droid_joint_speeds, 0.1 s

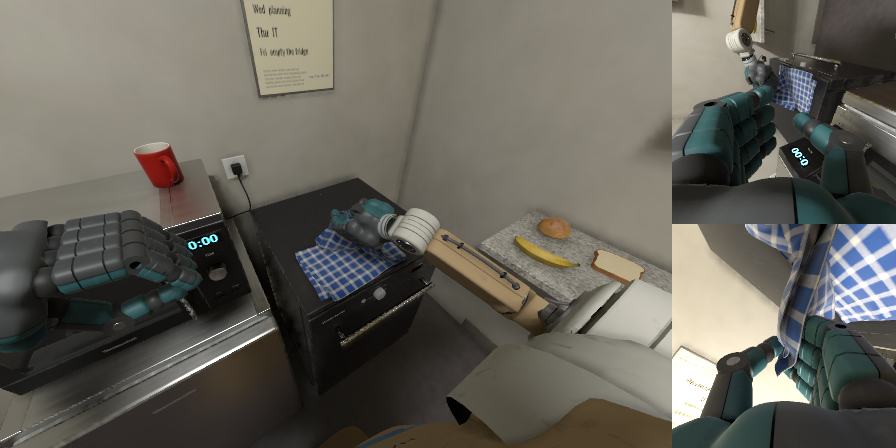R joints -5 46 132 20 -59 -97, 543 -366 174, 88 0 -47, -30 77 -57, 0, tips 0 -13 181, 43 7 184, 14 7 184, -14 7 184, -43 7 184. L joints 32 34 132 94 -91 -12, 391 48 340, 8 -85 -52, -10 51 -86, 26, tips 0 27 180, 43 -24 183, 14 -24 183, -14 -24 183, -43 -24 183. Torso joints 545. Head -31 39. Camera 94 -46 604, 66 -40 -63, -52 -85 0

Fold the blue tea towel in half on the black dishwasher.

[0.15, 0.27, 0.02, -0.25, -0.30, 0.93, 1.00, 0.000, 0.000, 0.000, 0.000, 0.000, 0.000, 0.000, 0.000, 0.000, 0.000, 0.000, 0.000, 0.000, 0.000, 0.000, 0.00, 0.00, 0.00, 0.00, 0.00, 0.00, 0.83, 0.000, 0.000, 0.000, 0.000, 0.000, 0.000, 0.000, 0.000, 0.000, 0.000, 0.000, 0.000, 0.000, 0.000, 0.000, 0.000, 0.00, 0.00]
